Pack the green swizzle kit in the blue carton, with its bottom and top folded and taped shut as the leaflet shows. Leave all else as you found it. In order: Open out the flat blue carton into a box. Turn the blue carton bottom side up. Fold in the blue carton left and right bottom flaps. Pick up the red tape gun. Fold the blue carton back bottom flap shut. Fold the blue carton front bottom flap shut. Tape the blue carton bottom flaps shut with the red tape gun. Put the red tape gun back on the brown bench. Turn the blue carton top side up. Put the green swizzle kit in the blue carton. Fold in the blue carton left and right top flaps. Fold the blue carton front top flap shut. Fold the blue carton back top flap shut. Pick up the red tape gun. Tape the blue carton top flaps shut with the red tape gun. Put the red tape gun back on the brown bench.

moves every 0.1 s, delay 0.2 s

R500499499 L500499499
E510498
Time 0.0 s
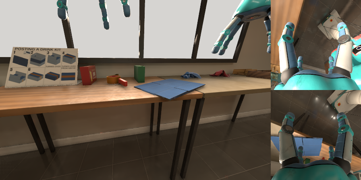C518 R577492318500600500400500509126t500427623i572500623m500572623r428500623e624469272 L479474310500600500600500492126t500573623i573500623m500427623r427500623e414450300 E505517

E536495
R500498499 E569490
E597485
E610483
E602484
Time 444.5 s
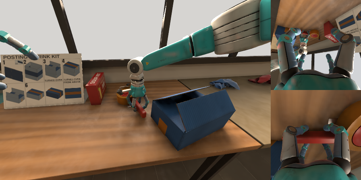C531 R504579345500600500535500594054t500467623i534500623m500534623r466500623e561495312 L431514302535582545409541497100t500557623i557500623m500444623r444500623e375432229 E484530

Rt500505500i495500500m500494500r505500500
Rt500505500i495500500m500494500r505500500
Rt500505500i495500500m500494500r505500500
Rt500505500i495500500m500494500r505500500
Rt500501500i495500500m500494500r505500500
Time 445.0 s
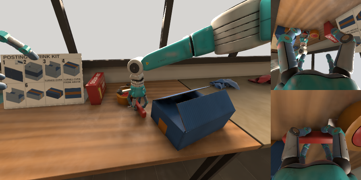C531 R504579345500600500535500594039t500474623i527500623m500527623r472500623e561495312 L431514302535582545409541497100t500557623i557500623m500444623r444500623e375432229 E484530

Ri498500500m500499499r505500500
Rt500508497i490500496m500489495r509500496
R500498499t500521489i474500485m500472484r526500485
R500493499t500530480i461500471m500461470r538500471e500494500 L501493499e491509497
R500484499t500531479i460500468m500459467r539500469e499486500 L501484499e483516494
R499475499i461500469e500478500 L499477499e481516493
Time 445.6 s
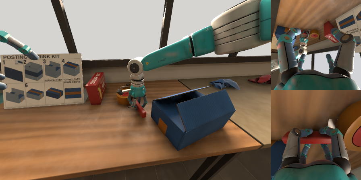C531 R504579345500600500535500594028t500479622i521500622m500520623r479500622e561495312 L432514302535582545409541497100t500557623i557500623m500444623r444500623e375432229 E484530

R499472499e501476500 L499474498e484513494
R500472500t500529481e502476500 L500475498e487513495
R501477500e501478500 L501479499e489514497
R500485500502500501500 L500487499e492520499
Le495520499
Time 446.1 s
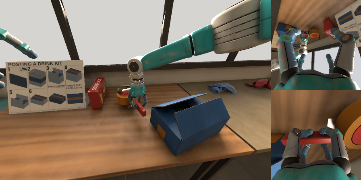C531 R504578345501600499535501594026t500480622i521500622m500520623r479500622e561496312 L431513302535582545409541497100t500557623i557500623m500444623r444500623e366451225 E484530

R500497499
hold
hold
hold
R501482501500502503500
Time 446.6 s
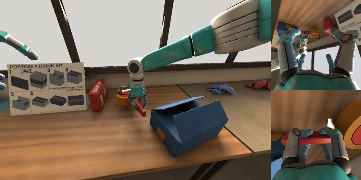C531 R504579345501600500535500594026t500480622i521500622m500520623r479500622e561495312 L431514302535582545409541497100t500557623i557500623m500444623r444500623e364460225 E484530

R503468504498505505500
R505461506497507506500 L501498499
R506463505496507506500
R505464505496508506500
R505467505496508507500
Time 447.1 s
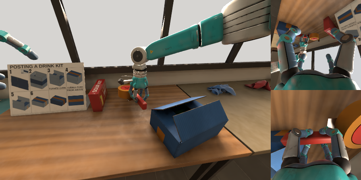C531 R506567346494600495542507591026t500480622i521500622m500520623r479500622e566490314 L431514302535582545409541497100t500557623i557500623m500444623r444500623e364460225 E484530

R506470505495509507500
R507472506495510507500
R507475508494510508500
R508478508494511509500
R508481508494512509500
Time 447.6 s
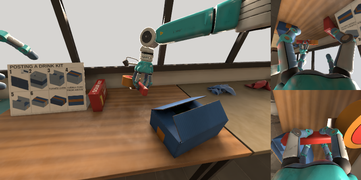C531 R508552350482597486555522581026t500480622i521500622m500520623r479500622e574484315 L431514302535582545409541497100t500557623i557500623m500444623r444500623e364460225 E484530

R508482508493512509500
R508482508493512509500
R508482509493513509500
R508482508493512509500
R509482508493512509500
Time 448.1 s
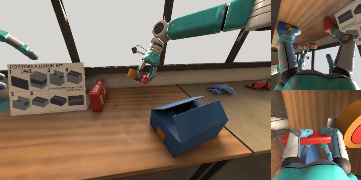C531 R512543354463590478566542563026t500480622i521500622m500520623r479500622e581483314 L431514302535582545409541497100t500557623i557500623m500444623r444500623e364460225 E484530

R508481507494512509500
R509482508494512509500t500528482i461500468m501459466r538500470
R509483507493513509500
R509483507493513509500
R508482507493512509500
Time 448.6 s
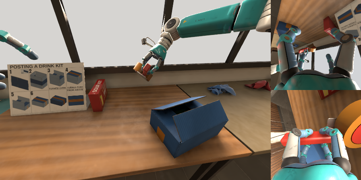C531 R516534359443579476569561539027t500480622i521500622m500520623r479500622e588484313 L431514302535582545409541497100t500557623i557500623m500444623r444500623e364460225 E484530

R508482507493512509500
R508483508494512508500
R508485507494512508500
R508485508493512509500
R508486507493512509500
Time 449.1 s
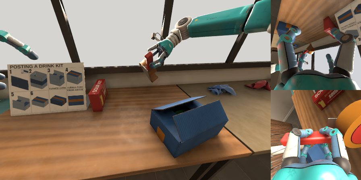C531 R520526363427566480564575513027t500480622i521500622m500520623r479500622e594485311 L431514302535582545409541497100t500557623i557500623m500444623r444500623e364460225 E484530

R508487507493513509500
R507488507493512508500
R507489507493512508500
R507488508494512508500
R508488507493512508500
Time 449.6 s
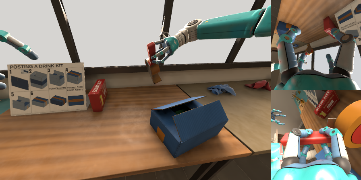C531 R523521368415552489553584489027t500480622i521500622m500520623r480500622e600488309 L431514302535582545409541497100t500557623i557500623m500444623r444500623e364460225 E484530

R508488506493512509500m501459465
R508488506493513509500
R508488506493513508500
R507487506493512508500
R507486506493512508500
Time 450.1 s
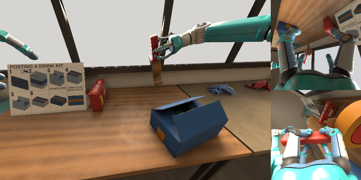C531 R527516372407537503534588466027t500480622i521500622m500521623r480500622e606491305 L431514302535582545409541497100t500557623i557500623m500444623r444500623e364460225 E484530

R508487506493512508500
R508487506493512508500
R508488506493512508500
R507488507493512509500
R508488507493513509500
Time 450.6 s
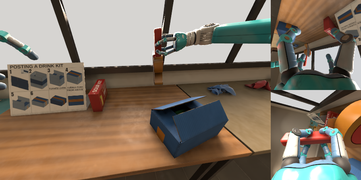C531 R531509377405523521508584446027t500480622i521500622m500521623r480500622e613492301 L431514302535582545409541497100t500557623i557500623m500444623r444500623e364460225 E484530

R508488506493513508500
R507487506493512508500
R507487507492512508500
R506488507492512508500
R506488506492512509500
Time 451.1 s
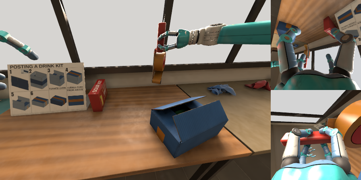C531 R535504382409512541481574436027t500480622i521500622m500521623r480500622e618493297 L431514302535582545409541497100t500557623i557500623m500444623r444500623e364460225 E484530

R506488506492513509500
R506488506493512508500
R503492503496507505500
hold
R500497499
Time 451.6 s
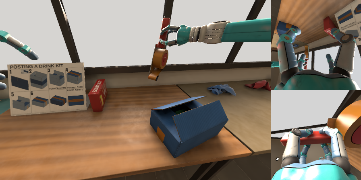C531 R538499387419506558457560433027t500480622i521500622m500520623r480500622e621492295 L431514302535582545409541497100t500557623i557500623m500444623r444500623e364460225 E484530

Rt500527483i461500467m501459464
hold
hold
hold
R500496498
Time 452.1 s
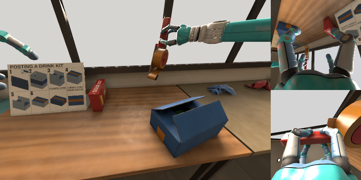C531 R538499387419506559456559433027t500480622i521500622m500520623r480500622e621492295 L431514302535582545409541497100t500557623i557500623m500444623r444500623e364460225 E484530

hold
hold
hold
B500500497
B500500487
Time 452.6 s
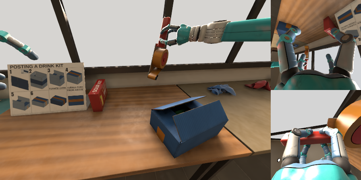C531 R538499387419506559456559433027t500480622i521500622m500520623r480500622e621492295 L431514302535582545409541497100t500557623i557500623m500444623r444500623e364460225 E484530

B500500472
R502498498 L502498499 B500499457
R503498498 B500498446
R502498499 B500496437
L500499500 B500495431
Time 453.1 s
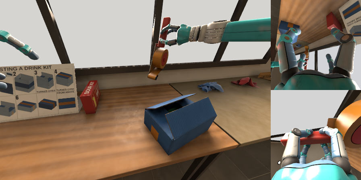C531 R538499387419506559456560433027t500480622i521500622m500520623r480500622e621492295 L432514302536582545409541497100t500557623i557500623m500444623r444500623e364460225 E484530

B500493428
Rt500527484i461501467m501459464r538501471 B500490428
R501497499i461501467m501459464r538501471 B500487431
Ri461501467m501459464r538501471 B500485437
Ri461501467m501459464r538501471 B501483445
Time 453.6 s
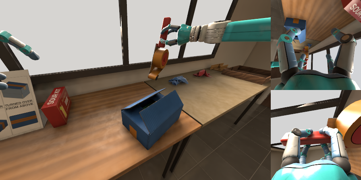C531 R538499387419506559456560433026t500480622i521500622m500520623r480500622e619492298 L432514302535582545409541497100t500557623i557500623m500444623r444500623e364460222 E484530

Ri461501467m501459463r538501470 B501480454
R499498499i461501467m501459463r538501470 B502478468
R497497498500500500500i461501467m501459463r538501470 B502477479
Ri461501467m501459463r538501470
R499496498i461501467m501459463r538501470
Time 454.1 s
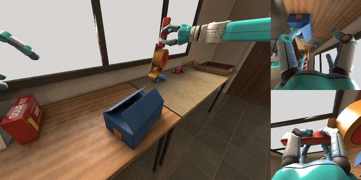C531 R538499386419506559456559433026t500480622i521500622m500520623r480500622e621492295 L432514302535582545409541497100t500557623i557500623m500444623r444500623e364460225 E484530

Ri461501467m501459463r538501470 L500498498
Ri461501467m501459463r538501470 L500498498
R500497499i461501467m501459463r538501470
R499497499i461501467m501459463r538501470
Ri461501467m501459463r538501470
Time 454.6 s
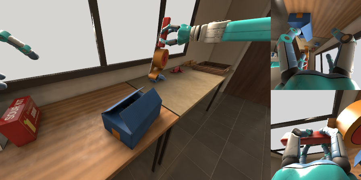C531 R538499386419506559456559433026t500480622i521500622m500520623r480500622e621491295 L432514302535582545409541497100t500557623i557500623m500444623r444500623e364460225 E484530

Ri461501467m501459463r538501470
Ri461501467m501459463r538501470
Ri461501467m501459463r538501470
R501500499i461501467m501459463r538501470 L505501500 B500500500
R502505500499500501500i461501467m502459463r538501470 L516506504
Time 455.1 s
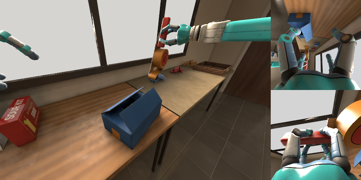C531 R538499387419506559456559433026t500480622i521500622m500520623r480500622e621491295 L432514302535582545409541497100t500557623i557500623m500444623r444500623e364460225 E484530

R506509500498500501500i461501467m502459463r538501470 L526510505
R502510503498499502500i461501467m502459463r538501470 L527511507
R500512506498499501500i461501467m502459463r538501470 L526512509
R500511503498499501500i461501467m502459463r538501470 L527512509
R504509499i461501467m502459463r538501470 L529511507e516511528
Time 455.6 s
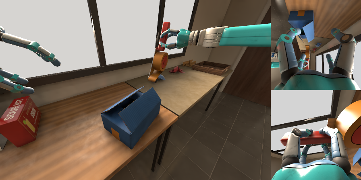C531 R539504388419507558455556431026t500480622i521500622m500520623r480500622e620494294 L442519305535582545409541497100t500557623i557500623m500444623r444500623e367463234 E484530

R507510499498500501500i461501467m502459463r538501470 L529510507
R507511500498500502500i461501467m502459463r538501470 L529510509
R504512501498500502500i461501467m502459463r538501470 L528512509
R504510501498500501500i461501467m502459463r538501470 L528511508e520521522
R504509501498500501500i461501467m502459463r538501470 L529510507e520529519
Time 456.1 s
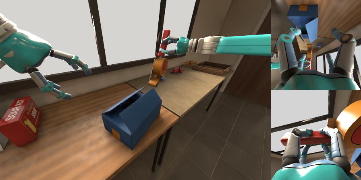C531 R541511389418507557455553429026t500480622i521500622m500520623r480500622e618500295 L455526310535582545409541497100t500557623i557500623m500444623r444500623e376471248 E484530

R504511501498500501500i461501467m502459463r538501470 L529511507e521533517
R503510502498500502500i461501467m502459463r538501470 L528511509501500500500e523531516
R503511502498500502500i461501467m502459463r538501470 L528512509e525528515
R502509501498499502500i461501467m502459463r538501470 L529510508e526525514
R503509500498499501500i461501467m502459463r538501470 L529511507e527525511
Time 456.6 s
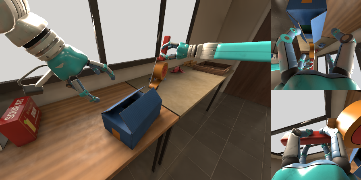C531 R543517390418507557453549427026t500480622i521500622m500520623r480500622e616503294 L471532315535582545409541497100t500557623i557500623m500444623r444500623e387484258 E484530

R502511500498500501500i461501467m502459463r538501470 L528513508e529531508
R501511501498500502500i461501467m502459463r538501470 L526515508e529535504
R501512500498500502500i461501467m502459463r538501470 L522518508e528536499
R501510500498500502500i461501467m502459463r538501470 L517519508e526534495
R502510500498500501500i461501467m502459463r538501470 L513521508e522532493
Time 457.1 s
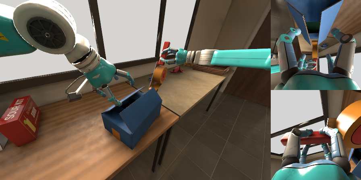C531 R544525392417507556452545424026t500480622i521500622m500520623r480500622e613507295 L487541321535582545409541497100t500557623i557500623m500444623r444500623e402500264 E484530

R501511499498500501500i461501467m502459463r538501470 L508521506
R501510500498500502500i461501467m502459463r538501470 L504516503
R501510500498500502500i461501466m502459462r538501470 L501511500
R500510499498500502500i461501466m502459462r538501470 L500510498
R501511499498500502500i461501467m502459463r538501471 L500511498
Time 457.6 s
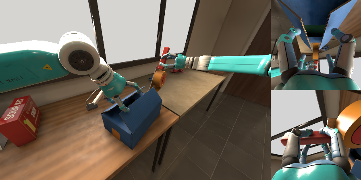C531 R544532392417507556451540422026t500480622i521500622m500520623r480500622e609511295 L492552325535582545409541497100t500557623i557500623m500444623r444500623e412513261 E484530

R501512500498500502500i461501467m502459463r538501471 L500512498
R501511501498500501500i461501467m502459463r538501471 L500512499
R500510500498500501500t500526484i461501466m502459462r538501470 L499511499
R501508499498500501500i461501466m502459462r538501470 L499511499
R500503499i461501467m502459463r538501471 L499511498
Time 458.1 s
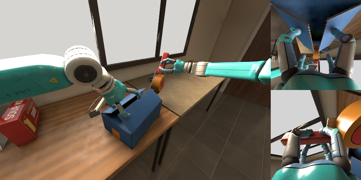C531 R545539393417506555450536421026t500480622i521500622m500520623r480500622e604514296 L492558324536582545409541498100t500557623i556500623m500444623r444500623e413516260 E484530

R500499499i461501467m502459463r538501471 L499511498
Ri461501467m502459463r538501471 L499510499
Ri461501467m502459463r538501471 L499510500t500502499i504500500
Ri461501467m502459463r538501471 L500509500t500503499
Ri461501467m502459463r538501471 L500507499i505500500
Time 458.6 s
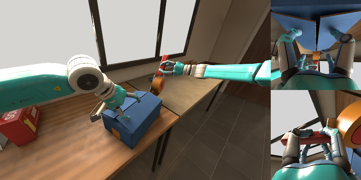C531 R545542393417507555450535421026t500480622i521500622m500520623r480500622e603515296 L492562324535582545409541498098t500555623i554500623m500444623r444500623e414518259 E484530

Ri461501467m502459463r538501471 L500506499t500504500i506500500
Rt501526485i461501467m502459463r538501471
Ri461501467m502459463r538501471 Lt500505500i507500500
Ri461501466m502459462r538501470
Ri461501466m502459462r538501470 Lt500506500i508500500
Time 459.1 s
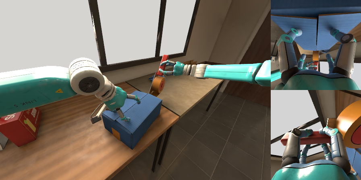C531 R545542393417507555450535421026t500480622i521500622m500520623r480500622e603515296 L492564325535582545409541498098t500555623i554500623m500444623r444500623e414519258 E484530

Ri461501466m502459462r538501470 Li509500499
Ri461501466m502459462r538501470 Lt500506500
Ri461501466m502459462r538501470 Li509500499
R501497501i461501466m502459462r538501470 Li509500499
Ri461501466m502459462r538501470 Li510500499
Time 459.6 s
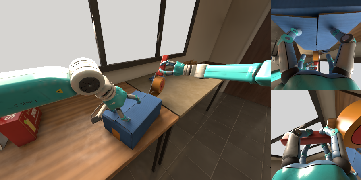C531 R545542393417507555450535421026t500480622i521500622m500520623r480500622e603515296 L492564325535582545409541498099t500556623i555500623m500444623r444500623e414519258 E484530

Ri461501466m502459462r538501470
Ri461501466m502459462r538501470
Ri461501466m502459462r538501470 Lt500505499i510500498
Ri461501466m502459462r538501470 Li510500498
Ri461501466m502459462r538501470 L499505498
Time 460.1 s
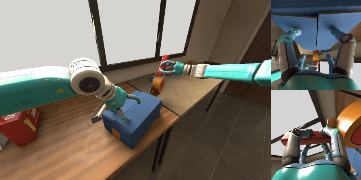C531 R545542393417507555450535421026t500480622i521500622m500520623r480500622e602515296 L492564325535582545409541498100t500557623i556500624m500444623r444500623e414519258 E484530

Ri461501466m502459462r538501470 L499506498i510500499
Ri461501466m502459462r538501470 L499506498
Ri461501466m502459462r538501470 L499506498
Ri461501466m502459462r538501470 L499506498i511500498
Ri461501466m502459462r538501470 Lt500505500
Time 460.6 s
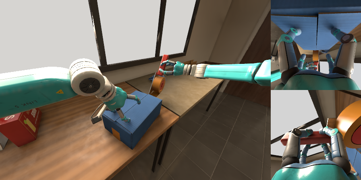C531 R545542393417507555450535421026t500480622i521500622m500520623r480500622e602515296 L492564325535582546409541498100t500557623i556500623m500444623r444500623e414519258 E484530

Ri461501466m502459462r538501470
Ri461501466m502459462r538501470
Ri461501466m502459462r538501470
R497498497i461501467m502459462r538501471 Li512500498
R493498495i461501467m502459462r538501471
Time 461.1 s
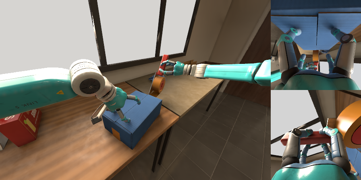C531 R545542393417507555450535421026t500480622i521500622m500520623r480500622e602515296 L492564325535582545409541498100t500557623i556500623m500444623r444500623e414519258 E484530

R492497494i461501467m502459462r538501471
R492497495500499501500i461501467m502459462r538501471
R493498495i461501467m502459462r538501471
R493498494i461501467m502459462r538501471 Li512500497
R496497494i461501467m502459462r538501471
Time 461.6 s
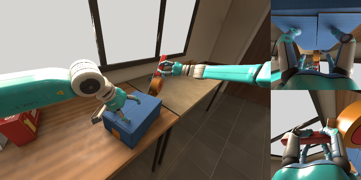C531 R541542391416506554451535420026t500480622i521500622m500520623r480500622e603516295 L492564325535582546409541498100t500557623i556500623m500444623r444500623e414519258 E484530

R496497494i461501466m502459462r538501470 Li513500497
R496498494t501526485i460501466m502459462r538501470 Li512500498
R496499495498499501500t501526485i460501466m502459462r538502470 Lt500504499
Ri460501466m502459462r538501470 Li511500498
R498497497i460501466m502459462r538501470
